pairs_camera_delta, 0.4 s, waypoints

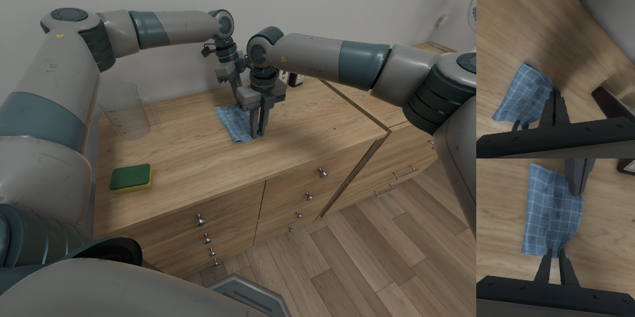R 62 -83 641, 0 64 77, 91 -32 27, 18. L 16 -202 735, 28 69 67, 38 -72 58, 2. Camera 456, 0 -64 -77

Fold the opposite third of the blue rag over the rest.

R: position x=-1 y=+2 z=+1 rotation rx=-0.1 ry=+0.4 rz=+0.1 grip=-4 | L: position x=+0 y=+1 z=+2 rotation rx=-0.3 ry=-0.3 rz=+0.2 grip=+2
